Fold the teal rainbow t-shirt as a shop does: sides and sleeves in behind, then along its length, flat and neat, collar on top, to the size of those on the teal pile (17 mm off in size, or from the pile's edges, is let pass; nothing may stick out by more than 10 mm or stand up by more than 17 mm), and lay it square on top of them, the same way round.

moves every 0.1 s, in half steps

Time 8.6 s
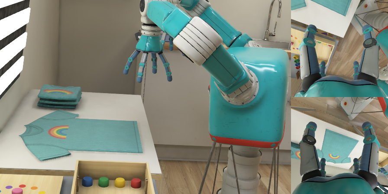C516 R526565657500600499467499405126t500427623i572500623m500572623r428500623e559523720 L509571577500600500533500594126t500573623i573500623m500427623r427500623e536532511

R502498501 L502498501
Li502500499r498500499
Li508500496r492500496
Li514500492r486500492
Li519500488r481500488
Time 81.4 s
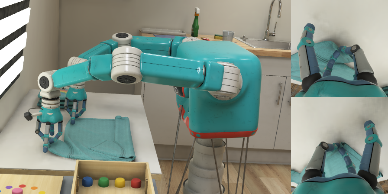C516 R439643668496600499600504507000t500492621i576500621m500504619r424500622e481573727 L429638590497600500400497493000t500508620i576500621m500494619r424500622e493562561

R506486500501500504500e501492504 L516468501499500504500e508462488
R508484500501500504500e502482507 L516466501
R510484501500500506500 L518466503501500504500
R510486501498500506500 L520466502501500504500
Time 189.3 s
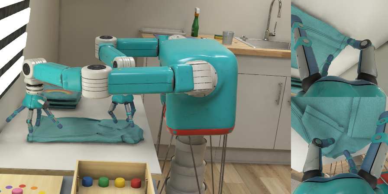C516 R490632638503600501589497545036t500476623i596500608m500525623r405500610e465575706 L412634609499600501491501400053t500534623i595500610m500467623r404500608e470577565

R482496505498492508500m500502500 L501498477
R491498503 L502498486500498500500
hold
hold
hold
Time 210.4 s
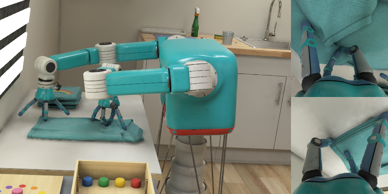C516 R409645662500600500533500406040t500473623i595500610m500527623r404500608e465582708 L475643656500600500449500414000t500507621i583500619m500496619r425500622e470584584

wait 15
Rm500500501
hold
hold
hold
hold
hold
hold
hold
Rm500500499
hold
hold
hold
hold
hold
hold
Rm500501501
hold
hold
hold
hold
hold
hold
hold
hold
hold
hold
hold
hold
hold
Rm500501500
hold
hold
R503502499
R503506499
R503506499
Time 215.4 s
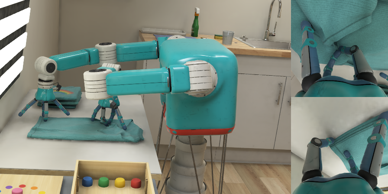C516 R409645662500600499533499406039t500473623i595500610m500525622r404500608e465582708 L475643656500600500449500414000t500507621i583500619m500496618r425500622e470584584

hold
Rm500503502
hold
Rm500504502
hold
Rm500505503
hold
Rm500506503
hold
hold
Rm500507503
hold
hold
Rm500508503
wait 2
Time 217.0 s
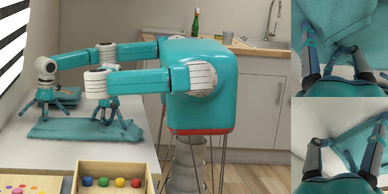C516 R409645662500600499533499406039t500473623i595500610m500526623r404500608e465582708 L475643656500600500449500414000t500507621i583500619m500496618r425500622e470584584

hold
Rm500508502
Rm500509502
hold
hold
hold
hold
hold
Rm500508503
hold
hold
Rm500509503
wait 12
Rm500509503
hold
hold
hold
hold
hold
hold
hold
Rm500508503
Rt500501500m500504502
Rt500508497i500500499m500490497r501500501
Rt500515494i498500502m500480491r503500503
Rt500517493i495500504m500475488r505500504
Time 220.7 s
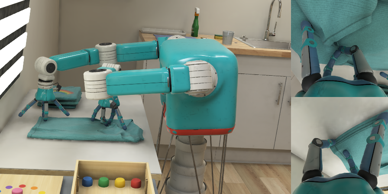C516 R409646662500600499533499406023t500481620i593500611m500518620r405500609e465582708 L475643656500600500449500414000t500507621i583500619m500496618r425500622e470584584

Rt500510496i494500504m500485493r505500504
Rt500502501i494500504m500497501r505500504
Rt500498503i494500504m500504505r505500504
Rt500497503i494500504m500505505r506500504
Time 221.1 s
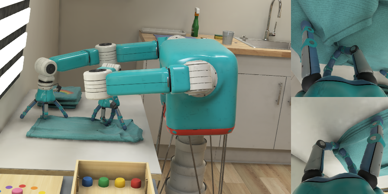C516 R409646662500600500533500406004t500489618i587500616m500506616r410500613e465582708 L475643656500600500449500414000t500507621i583500619m500496618r425500622e470584584

Rt500498502i494500503m500503503r506500504
Rt500499502m500502502r506500504
Ri499500501m500501502
Rt500498502i503500499m500502502r501500500
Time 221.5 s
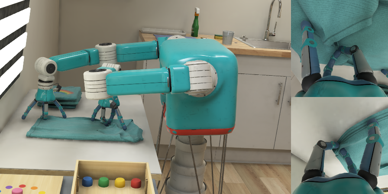C516 R409646662500600500533500406007t500489620i581500619m500509620r417500619e465582708 L475643656500600500449500414000t500507621i583500619m500496618r425500622e470584584

Rt500502500i505500497m500496499r497500498
Rt500507497i502500499m500489494r498500499
Rt500510495i499500500m500485491r502500501
Ri497500502m500489493r505500503
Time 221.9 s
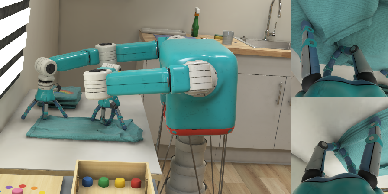C516 R409646662500600500533500406001t500492620i584500618m500506619r416500618e465582708 L475643656500600500449500414000t500507621i583500619m500496618r425500622e470584584

Rt500514491m500480485r504500502
Rt500521484i497500502m500472475r504500502
Rm500471474
Rr503500502
Rr503500501
hold
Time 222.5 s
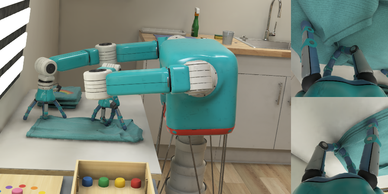C516 R409646662500600500533500406000t500493620i581500619m500506619r423500621e465582708 L475643656500600500449500414000t500507621i583500619m500496618r425500622e470584584

Rt500521483
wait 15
R500494500 L502490501
R500488500 L501484498500502500500
R503484499497500501500 L501480498500504500500
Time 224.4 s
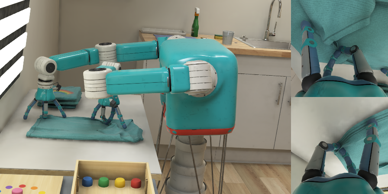C516 R409645662500600499533500406000t500493620i581500620m500506619r424500621e465582708 L474641656500600500448500414000t500507621i583500619m500496618r425500622e470583583

R503482499496500501500 L501478496500504500500
R501482498496500501500i499500500 L502476494500504500500
R501482496496500501500 L502476492500504500500
R502482494496500501500i499500500 L500478492500504500500
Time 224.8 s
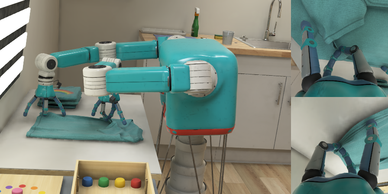C516 R409641661499600496533497406000t500493620i579500620m500506619r424500621e465581710 L475636654500600500446500416000t500507621i583500619m500496618r425500622e470580582

R500484494496500501500i497500501 L501480490500504500500
R502486488496500501500i496500502 L503482482500504500500
R503488484494500500500 L503484478
R502490480494500500500 L502486473500504500500
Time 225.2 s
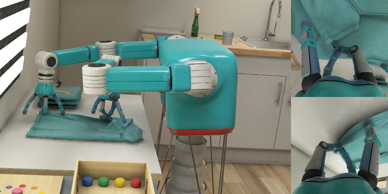C516 R409639659499600492533493406000t500493620i576500622m500506619r424500621e465580710 L475633650500600500443500418000t500507621i583500619m500496618r425500622e469578578

R503492478496500501500 L503488470
R503494478496500501500 L504492468500502500500
R502496480496500501500 L504496468
R502498480496500501500 L503500470498502499500
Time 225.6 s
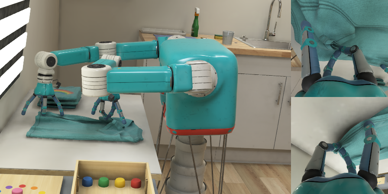C516 R409639654499599489533490406000t500493620i575500622m500506619r424500621e465580707 L475632643500600500442500419000t500507621i583500619m500496618r425500622e470577571

R502502482496500499500 L505504472
R503504484496500499500 L504508474
R503504484m500471473 L503510476
R502506486497500501500 L503512478
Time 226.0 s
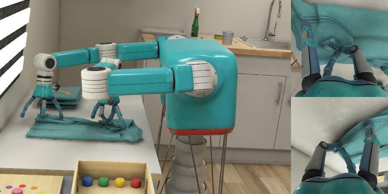C516 R410640650499599486533487406000t500493620i575500622m500506619r424500621e466581703 L475635638500600500442500419000t500507621i583500619m500496618r425500622e470578566

R502506486496500501500 L504512480
R501506490 L503512482
R501504490 L502512486
R502502494 L502506492
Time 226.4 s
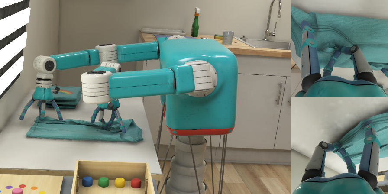C516 R410642647499599485533486407000t500493620i575500622m500506619r424500621e466582701 L476638634500600500441500419000t500507621i583500619m500496618r425500622e471580562

hold
hold
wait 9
L503498499
hold
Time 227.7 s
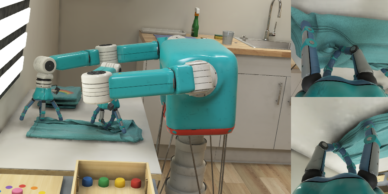C516 R410642648499599485533486407000t500493620i575500622m500506619r424500621e466582701 L476638634500600500441500419000t500507621i583500619m500496618r425500622e471580562

hold
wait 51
R501494504
R501492511502500501500
R502492515504500501500
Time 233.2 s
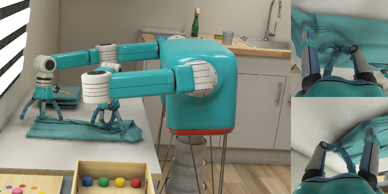C516 R409641649499599485533486407000t500493620i575500622m500506619r424500621e466582702 L476638634500600500442500419000t500507621i583500619m500496618r425500622e472580562

R501492517504500499500
R500492521506500500500
R499494523506500502500
R501496523506500500500
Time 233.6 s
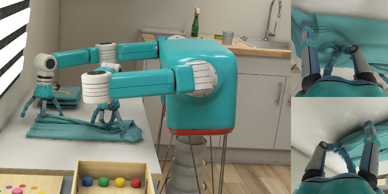C516 R409641654499599490533491406000t500493620i575500622m500506619r424500621e465581705 L476638634500600500442500419000t500507621i583500619m500496618r425500622e472580562

R501498523506500500500
R501498523506500500500
R500502525509500499500
R500506525509500499500
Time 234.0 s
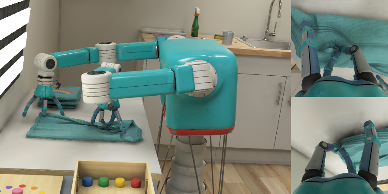C516 R409641659500600496533496406000t500493620i575500622m500506619r424500621e465581707 L476638634500600500442500419000t500507621i583500619m500496618r425500622e472580562

R500508519506500500500
R502508515506500500500
R501508511506500500500e501498496
R500512506e501500496
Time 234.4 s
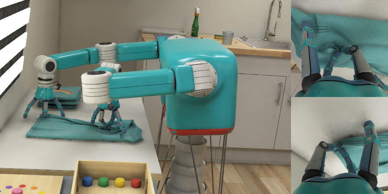C516 R409644662500600500533500406000t500493620i575500622m500506619r424500621e465581707 L476638634500600500442500419000t500507621i583500619m500496618r425500622e472580562

R501512504t500521484m500472474
Rt500513490i505500497m500481484r495500498
R502500501t500495500i514500492m500502499r489500494
Rt500483503i514500491m500518504r485500491
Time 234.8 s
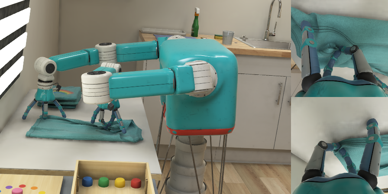C516 R409646663500600500533500406003t500490619i584500618m500507618r417500618e465582708 L476638634500600500442500419000t500507621i583500619m500496618r425500622e471580562

Rt500480504i511500493m500522505
Rt500481504i510500493m500523505r491500493
Rt500486503m500519503r493500495
Rt500490502i505500496m500515502
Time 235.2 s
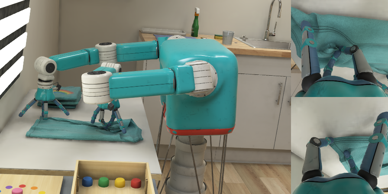C516 R409645663500600500533500406042t500471623i595500610m500526622r405500610e465582708 L476638634500600500442500419000t500507621i583500619m500496618r425500622e471580562

R502502501t500497501m500507502r497500498
R502498501500502500500t500511496i499500500m500489497r501500501
R501494503t500522492i496500503m500474490r504500503
R501488504500502500500t500503500i501500499m500500501r500500499
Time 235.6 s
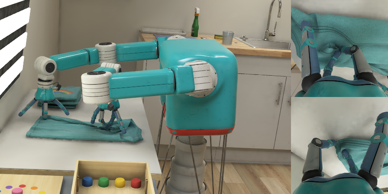C516 R409645663500600500532500405017t500483619i594500610m500513618r406500611e465582708 L476638634500600500442500419000t500507621i583500619m500496618r425500622e471581562

R499482504500504500500t500499503m500502504r498500498
R499482504500504500500t500497504
R501486503t500509496i498500502m500487494r501500501
R501490503t500521488i495500504m500470481r505500504
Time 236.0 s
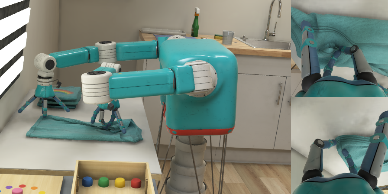C516 R408642664500600500530500405015t500484620i596500609m500513620r405500609e465580709 L476638634500600500442500419000t500507621i583500619m500496618r425500622e471581562

Rt500499501i500500499m500503501r499500500
Ri502500498m500513507
hold
hold
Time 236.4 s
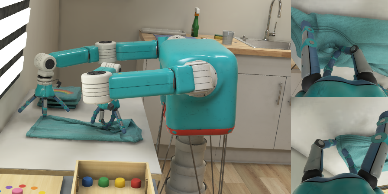C516 R408642664500600500530500405022t500481623i596500608m500517622r404500609e465580709 L476638634500600500442500419000t500507621i583500619m500496618r425500622e471580562

hold
hold
hold
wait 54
R504498501500510500500
